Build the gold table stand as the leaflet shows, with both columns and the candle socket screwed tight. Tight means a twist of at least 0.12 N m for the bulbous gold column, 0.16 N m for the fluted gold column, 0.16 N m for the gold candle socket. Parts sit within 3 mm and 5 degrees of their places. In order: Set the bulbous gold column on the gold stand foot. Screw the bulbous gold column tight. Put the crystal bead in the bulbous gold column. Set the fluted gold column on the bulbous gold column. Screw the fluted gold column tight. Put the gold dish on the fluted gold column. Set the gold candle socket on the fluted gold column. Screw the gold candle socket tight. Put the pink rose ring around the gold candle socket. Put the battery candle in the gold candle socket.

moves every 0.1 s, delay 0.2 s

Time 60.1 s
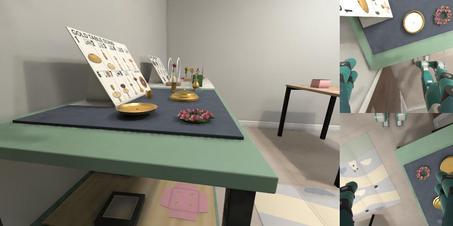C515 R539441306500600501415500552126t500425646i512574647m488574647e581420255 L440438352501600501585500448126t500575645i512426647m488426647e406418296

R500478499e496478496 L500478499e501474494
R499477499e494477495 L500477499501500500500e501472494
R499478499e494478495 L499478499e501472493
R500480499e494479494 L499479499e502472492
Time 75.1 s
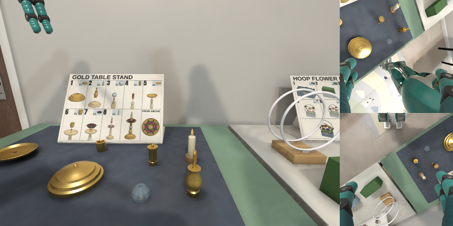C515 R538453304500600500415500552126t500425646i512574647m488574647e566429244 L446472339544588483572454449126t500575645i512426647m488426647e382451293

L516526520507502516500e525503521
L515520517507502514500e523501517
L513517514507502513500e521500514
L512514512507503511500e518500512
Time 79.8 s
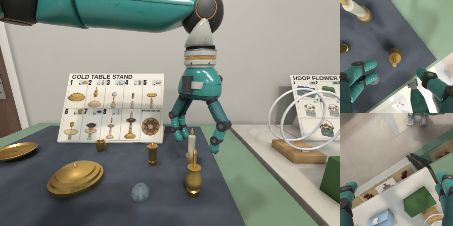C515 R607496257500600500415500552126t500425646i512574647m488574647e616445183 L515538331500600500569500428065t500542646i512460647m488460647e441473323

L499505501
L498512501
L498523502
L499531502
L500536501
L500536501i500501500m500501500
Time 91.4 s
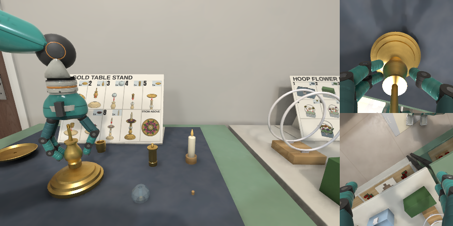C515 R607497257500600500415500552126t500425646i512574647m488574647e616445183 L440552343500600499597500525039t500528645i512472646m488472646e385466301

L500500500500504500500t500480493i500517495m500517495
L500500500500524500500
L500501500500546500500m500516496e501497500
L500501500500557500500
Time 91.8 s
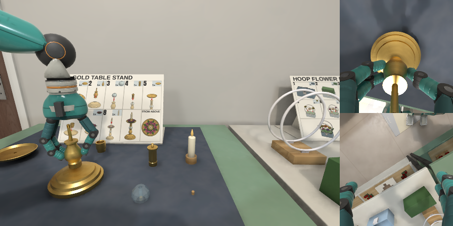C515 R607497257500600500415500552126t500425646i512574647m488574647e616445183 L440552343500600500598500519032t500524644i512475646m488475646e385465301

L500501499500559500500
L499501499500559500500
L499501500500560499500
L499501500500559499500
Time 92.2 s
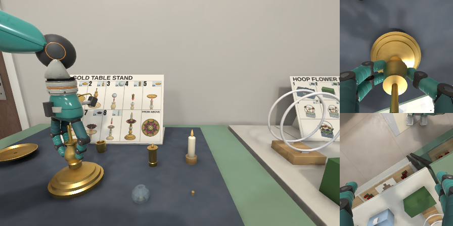C515 R607498257500600500415500552126t500425646i512574647m488574647e616445183 L440552343500600500587500451031t500524644i512475646m488475646e386465301

L499501499500559500500t500481493i500515496m500515496
L499501499500559500500
L499501500500559500500e500498500
L499501500500559500500e501497501
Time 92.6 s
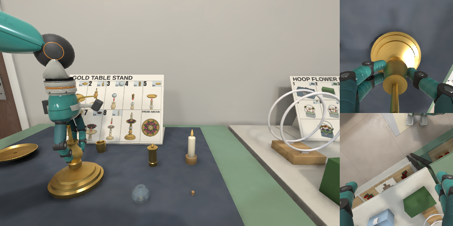C515 R607498257500600500415500552126t500425646i512574647m488574647e616445183 L440552343500600500506500400031t500524644i512476646m488475646e385466300

L499501500500559500500
L499501500499558500500
L499502501499559500500
L500502501500559500500t500482494m500514496
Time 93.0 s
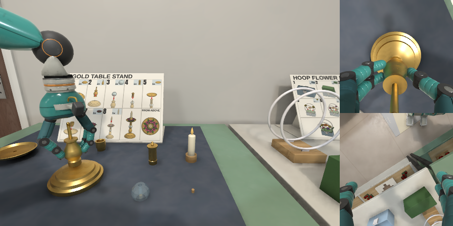C515 R607496257500600500415500552126t500425646i512574647m488574647e616445183 L440550343500600500428500431031t500524644i512476646m488475646e385463300

L500501500500560500500i500514496
L500502501500559500500
L500502501500559500500
L500502501500559500500e502499501
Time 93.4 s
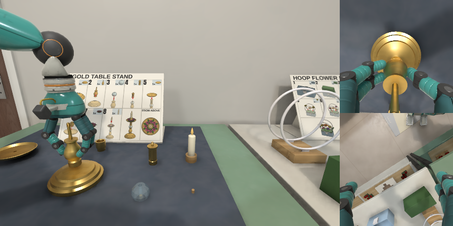C515 R607496257500600500415500552126t500425646i512574647m488574647e616445183 L440550343500600500401500511031t500524644i512476646m488476646e385464300

L500502501500559500500
L500502501500559500500
L500502501500558500500
L501502501500559500500
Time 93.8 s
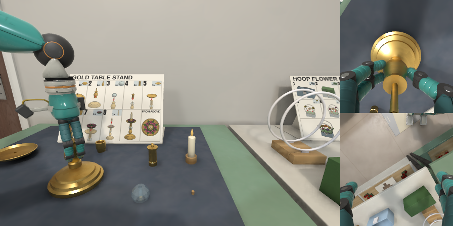C515 R607497257500600501415500552126t500425646i512574647m488574647e616445183 L440552344501600500444501583031t500524644i512476646m488475646e385465301

L501502500501560500500
L501502500501560500500t500483494m500513496
L501502500500555500500t500487496i500510497m500510497
L500502500500534500500t500496499i500503499m500503499e501498501
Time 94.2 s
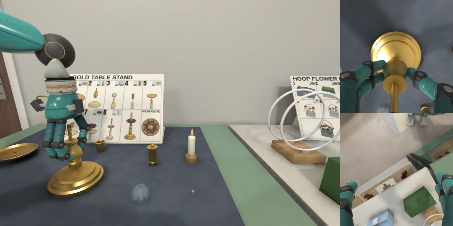C515 R607497257500600500415500552126t500425646i512574647m488574647e616445183 L440551344500600500528500596031t500524644i512476646m488476646e385466301

L500502500500509500500t500501500i500499500m500499500
L499502500500477500500t500502500i500498500m500498500
L499502500500452500500t500503500i500497500m500497500
L499502500500441500500t500504500i500496500m500496500
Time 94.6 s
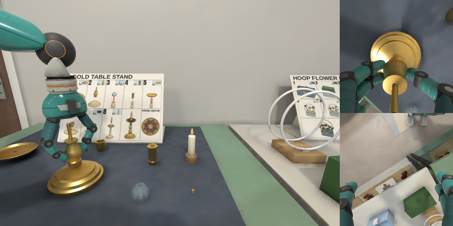C515 R607497257500600500415500552126t500425646i512574647m488574647e616445183 L440551344500600500559500580034t500526644i512474646m488474646e385465301

L499501500500440500500t500509500i500492500m500492500
L499500500500440500500t500509501
L500500500500440500500t500506501i500495501
L500500500500440500500t500502501m500498501e502497500
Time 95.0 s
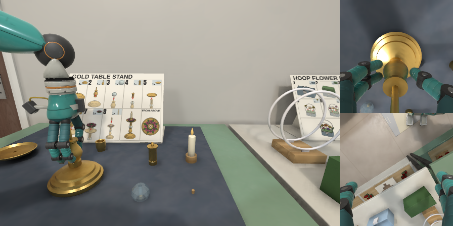C515 R607496257500600500415500552126t500425646i512574647m488574647e616445183 L440552343500600500479500598047t500533645i512468646m488468646e385465301

L500500499500440500500
L500499500500440500500
L500503499499440501500
L500500500500439500500
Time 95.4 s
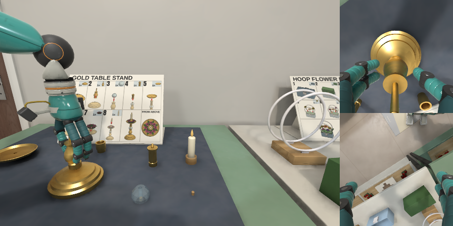C515 R607497257500600501415500552126t500425646i512574647m488574647e616445183 L440552343501600500411500545055t500536646i512465647m488465647e385465300

L500499500500439500500
L500499499500439500500
L501500499500441500500
L500500499500440500500e501497501
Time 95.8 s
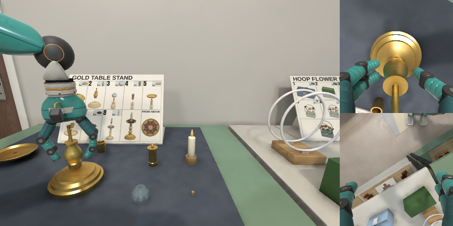C515 R607497257500600500415500552126t500425646i512574647m488574647e616445183 L440553343500600500409500458054t500536646i512465647m488465647e385466301

L500500500500440500500e501496501
L501500500500440500500
L501497501501440500500
L500500499500440500500
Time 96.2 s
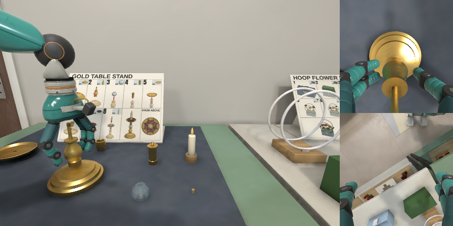C515 R607496257500600500415500552126t500425646i512574647m488574647e616445183 L440551343500600500475500403054t500536646i512465647m488465647e385464301

L501501500500440500500
L501501501500440500500
L500501500500440500500
L500500500500441500500
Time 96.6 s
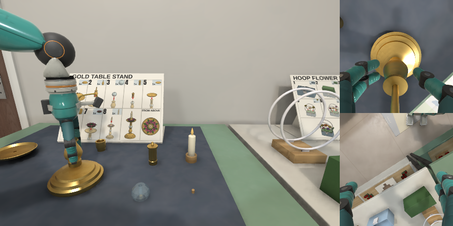C515 R607496257500600500415500552126t500425646i512574647m488574647e616445183 L440551343500600500551500414054t500536646i512465647m488465647e385464301

L500500501500440500500t500495500i500505500m500505500e502497500
L500500501500440500500t500488500i500512500m500512500
L500499501500444500500t500491500i500508500m500508500
L500504499499465500500t500493498i500506499m500506499
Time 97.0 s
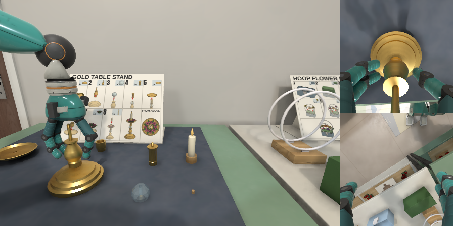C515 R607497257500600500415500552126t500425646i512574647m488574647e616445183 L440552343500600500599500485053t500536646i512465647m488466647e386465301

L500500501500487500500t500486495i500511497m500511497
Lt500480493i500515495m500516495
L500499500t500480493i500516495m500517495
L500499500501504500500
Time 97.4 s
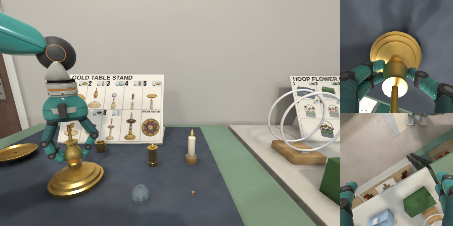C515 R607498257500600500415500552126t500425646i512574647m488574647e616445183 L440553343500600499593500538034t500526645i512475646m488474646e386466301

L500499500500523500500t500480493
L500499500500544500500t500481493
L500499499500554500500i500515496
L500499499500556500500
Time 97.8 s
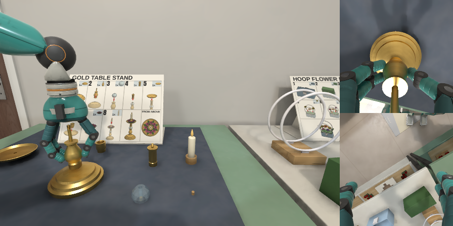C515 R607497257500600500415500552126t500425646i512574647m488574647e616445183 L440553343500600499599500516033t500525645i512475646m488475646e386466301

L500499499500556500500
L500499499500557500500t500482494i500514496m500515496e500497500
L499500500500557500500e500496500
L499500500500556500500
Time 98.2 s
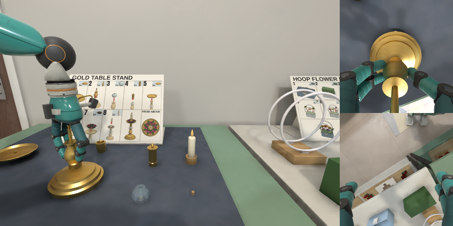C515 R607497257500600500415500552126t500425646i512574647m488574647e616445183 L440553343500600500578500438033t500525645i512475646m488475646e385466301

L499499500500557500500m500514496
L499500500500557500500t500483494
L499500500500556500500
L499500500500557500500
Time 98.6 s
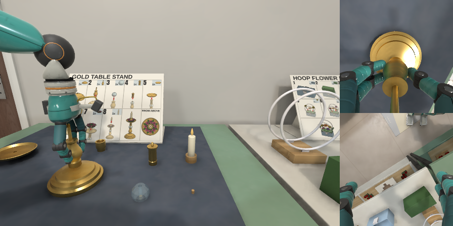C515 R607496257500600500415500552126t500425646i512574647m488574647e616445183 L440552343500600500507500400033t500525645i512475646m488475646e385465301

L499500500500556500500
L499499500499556500500
L500499500499556500500
L500500500500557500500e501497500
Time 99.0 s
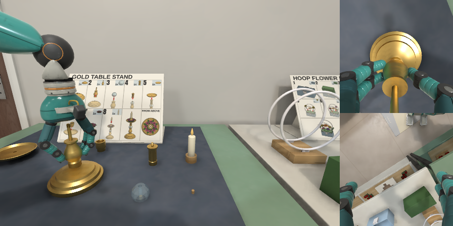C515 R607497257500600500415500552126t500425646i512574647m488574647e616445183 L440552343500600500431500428033t500525645i512475646m488475646e385465301

L500500500500557500500
L500500500500556500500
L500500500500557500500
L500499500500557500500
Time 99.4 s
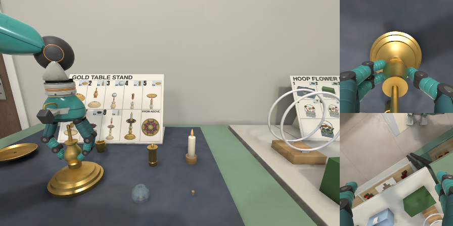C515 R607497257500600501415500552126t500425646i512574647m488574647e616445183 L439553343500600500400500493033t500525645i512475646m488475646e385465301

L500499500500557500500
L500499500500557500500
L500499500500556500500
L500500500500556500500e501498501
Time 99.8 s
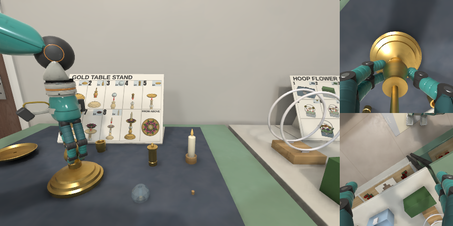C515 R607497257500600500415500552126t500425646i512574647m488574647e616445183 L440553343500600500436500577033t500525645i512475646m488475646e385466301

L500499500500557500500
L501499500500557500500
L501499500500557500500
L500499500500552500500t500487496i500510497m500511497
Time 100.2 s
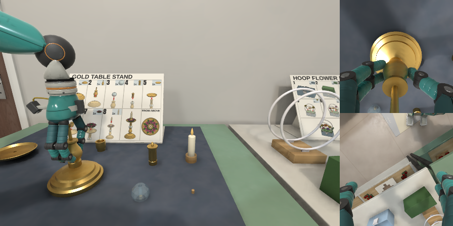C515 R607497257500600500415500552126t500425646i512574647m488574647e616445183 L440552343500600500514500599033t500525645i512475646m488475646e385465301

L500499500500533500500t500496499i500503499m500504499
L500499500500507500500t500501500i500499500m500499500
L500500500500477500500t500502500i500498500m500498500
L499500500500453500500t500503500i500497500m500497500
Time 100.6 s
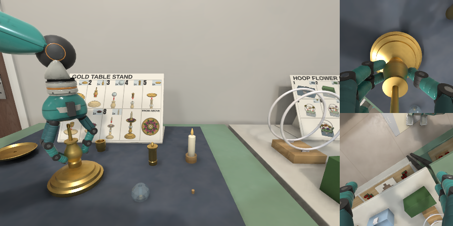C515 R607496257500600500415500552126t500425646i512574647m488574647e616445183 L440552343500600499566500575034t500526645i512475646m488475646e385466301

L499500500500441500500t500504500i500496500m500496500
L499500500500440500500t500508500i500492500m500492500e501496500
L499500500500440500500
L500499500500440500500
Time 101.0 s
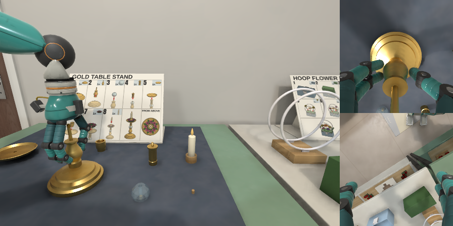C515 R607496257500600500415500552126t500425646i512574647m488574647e616445183 L440552344500600500516500599041t500529645i512472646m488472647e385466301

L500500499500440500500
L500500499500440500500
L499500499500440500500
L500500499500440500500
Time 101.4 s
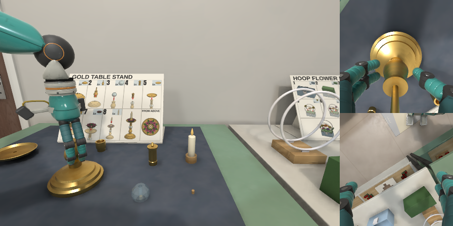C515 R607497257500600500415500552126t500425646i512574647m488574647e616445183 L440552343500600500426500567053t500536645i512465646m488465647e385465301

L500500499500440500500
L500500499499440500500e502497501
L500499499499439500500
L501499500500440500500
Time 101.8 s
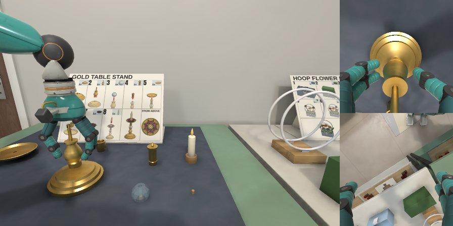C515 R607497257500600500415500552126t500425646i512574647m488574647e616445183 L440552343500600500400500495054t500536645i512465646m488465647e385465301

L500501500500440500500
L501500500500440500500
L501500500500439500500
L500500500500439500500
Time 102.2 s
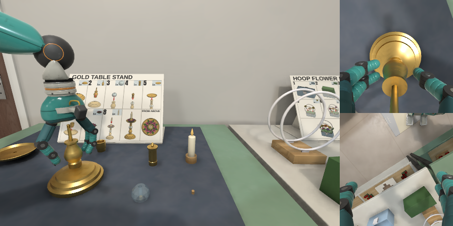C515 R607497257500600500415500552126t500425646i512574647m488574647e616445183 L440552343500600500450500414054t500536645i512465646m488465647e385465301

L500500500500440500500
L500499500500440500500e502497501
L501499500500440500500
L501499501500440500500
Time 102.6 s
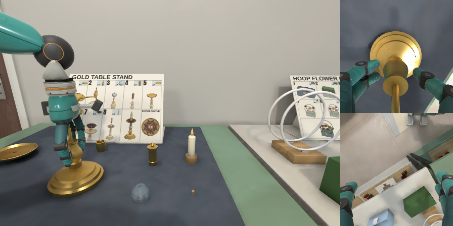C515 R607497257500600500415500552126t500425646i512574647m488574647e616445183 L440552343500600500536500407054t500536645i512465646m488465647e385465301

L500500501500439501500
L500500500500439501500t500496500i500504500m500504500
L500500500500440500500t500488500i500512500m500512500
L500500501500444500500m500512500
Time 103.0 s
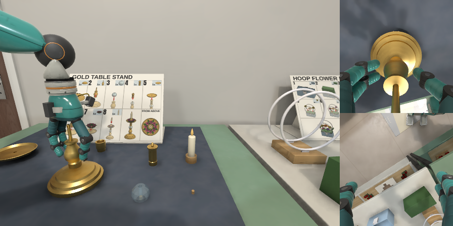C515 R607497257500600500415500552126t500425646i512574647m488574647e616445183 L440552343500600500595500470054t500536645i512465646m488465647e385465301

L500500501500464500500t500497500i500502500m500503500
L500500500500487500500t500492497i500505498m500506498
Lt500484494i500512496m500512496
Lt500479492i500516495m500516495
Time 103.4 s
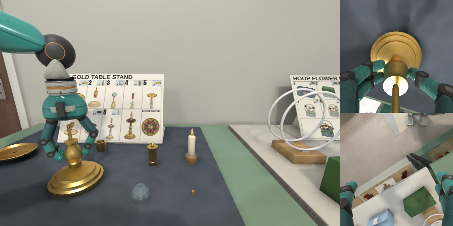C515 R607497257500600500415500552126t500425646i512574647m488574647e616445183 L440552343500600500595500532037t500528645i512474647m488474647e385465301

hold
Lt500479493i500516496m500516495
hold
L499499500
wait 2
L499499500500523500500
L499499500500546500500e501497500
L499500500500555500500
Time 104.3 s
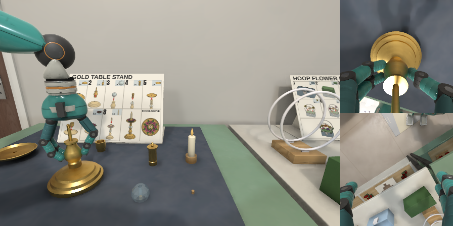C515 R607497257500600500415500552126t500425646i512574647m488574647e616445183 L440552343500600500594500534033t500525644i512475646m488476646e385465301

L499500500500556500500
L499501500500557500500
L499500500500556500500t500480493i500515495m500514496
L498500500500557500500
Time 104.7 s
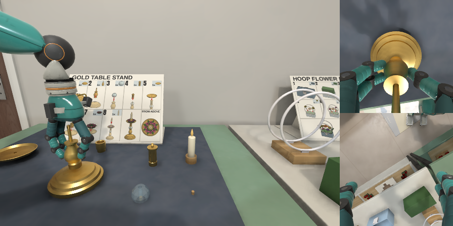C515 R607497257500600500415500552126t500425646i512574647m488574647e616445183 L440552343500600500592500461032t500526645i512476646m488476646e385465301

L498501500500557500500
L498501500500557500500
L499501500500557500500e501497500
L499500500500556500500
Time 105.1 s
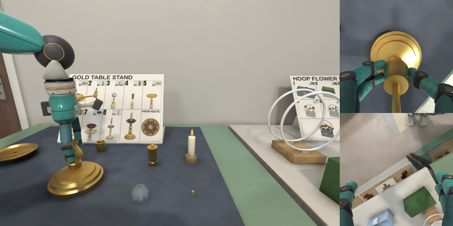C515 R607497257500600500415500552126t500425646i512574647m488574647e616445183 L440552343500600500533500406032t500526645i512476646m488476646e385466301

L499500501500556500500
L499500501500556500500
L499500501500556500500t500481494i500514496
L499500501500557500500
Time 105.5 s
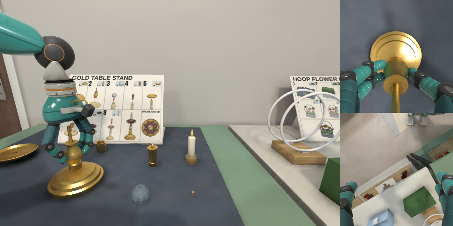C515 R607498257500600500415500552126t500425646i512574647m488574647e616445183 L440553343500600500452500412032t500525645i512475646m488476646e385466301

L499500501500557500500
L499500501500557500500t500482494m500514496
L500500500500556500500t500483494
L500501500500556499500m500513496e500497500
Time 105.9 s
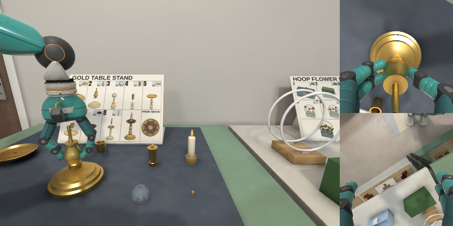C515 R607498257500600500415500552126t500425646i512574647m488574647e616445183 L439553343500600500403500477032t500525645i512475646m488476646e385466301

L500501500500557499500
L500501500500557500500
L500501500500556500500
L500501500500557500500
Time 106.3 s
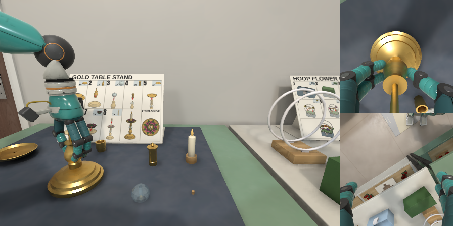C515 R607497257500600500415500552126t500425646i512574647m488574647e616445183 L440552344500600500418500557032t500525645i512475646m488475646e385465301

L500501500500556500500
L500501500500557500500
L500501500500557500500
L500501500500556500500e501498501
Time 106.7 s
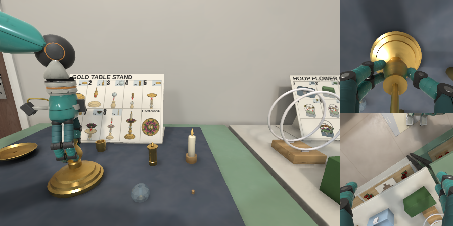C515 R607497257500600500415500552126t500425646i512574647m488574647e616445183 L440552344500600500486500599032t500525645i512475646m488475646e385466301

L500501500500552500500t500488496i500511497m500510497
L500501500500533500500t500496499i500504499m500503499
L499501500500508500500t500501500i500499500m500499500
L499501501500478500500t500502500i500498500m500498500
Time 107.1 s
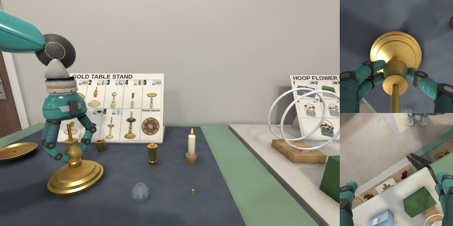C515 R607497257500600500415500552126t500425646i512574647m488574647e616445183 L440551343500600500563500578033t500525645i512475646m488475646e385465301

L499501501500456500500t500503500i500497500m500497500
L499501500500446500500t500503500i500496500m500496500
L500500500500443500500t500508500i500492500m500492500
L500499500500443500500
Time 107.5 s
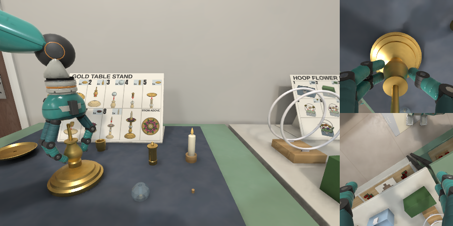C515 R607496257500600500415500552126t500425646i512574647m488574647e616445183 L440552344500600500552500585037t500528645i512473646m488473646e385465301

L500499500500444500500
L499500500500444500500e501497500
L500500500500443500500e501496500
L500499500500443500500
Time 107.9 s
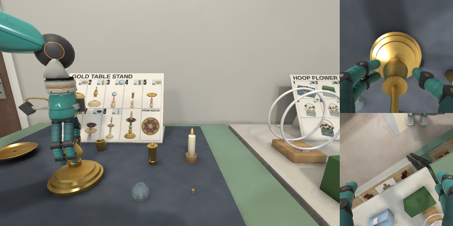C515 R607496257500600500415500552126t500425646i512574647m488574647e616445183 L440552344500600500472500596051t500535645i512466646m488466646e385465301

L500501499500444500500
L500500499500444500500
L500499499500443500500
L499500499500443500500
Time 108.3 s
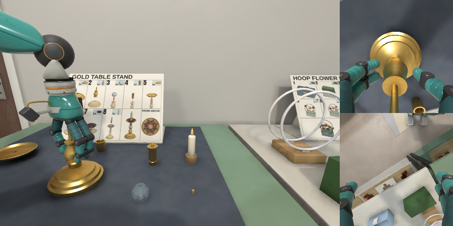C515 R607497257500600500415500552126t500425646i512574647m488574647e616445183 L439552343500600500410500544054t500536645i512465646m488465646e385465301

L499500500500443500500
L500500500500444500500
L501500500500444500500e502497501
L501500499500444500500
